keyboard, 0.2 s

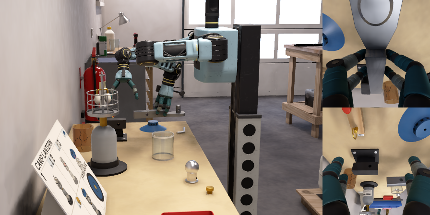R -190 437 2203, 3 91 -42, 100 0 8, 112, tips 19 -66 131, 19 66 131, -19 66 131, -19 -66 131. L -4 482 2049, -26 97 -5, 19 0 -98, 25, tips 19 20 131, 19 -21 131, -19 -21 131, -19 20 131. Base. Camera 614, 0 22 98, 100 0 0

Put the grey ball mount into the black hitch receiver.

L> a10 f17 w5 e2 x15
